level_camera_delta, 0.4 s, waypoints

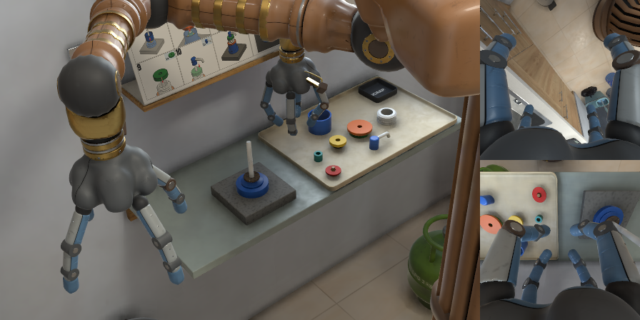R 64 940 1403, 0 100 0, -99 0 17, 59, tips 0 -39 179, 40 0 179, 0 39 178, -39 0 178. L -234 707 747, 0 100 0, 68 0 73, 195, tips 0 110 179, 110 0 179, 0 -110 179, -110 0 179. Camera 1107, -5 60 80, 100 8 0

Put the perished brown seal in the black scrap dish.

R430467446500500500494t500502499i496500499m500498499r502500500 L500500500500500500500
